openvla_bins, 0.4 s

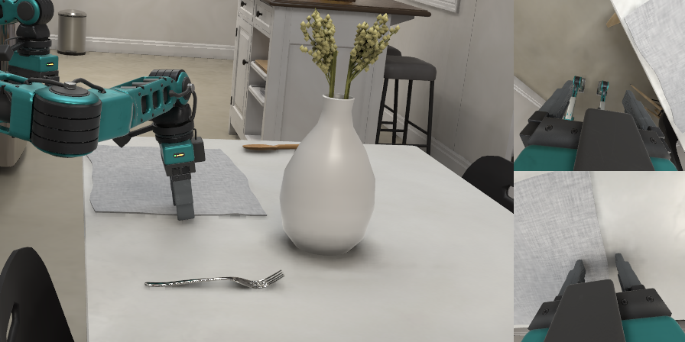R -127 58 1475, 8 93 35, 20 33 -92, 58. L -456 -118 1741, -8 96 27, 82 22 -53, 94. Camera 1232, 8 -96 -27

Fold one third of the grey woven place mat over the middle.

127 126 134 129 128 128 106 128 128 128 128 128 128 255
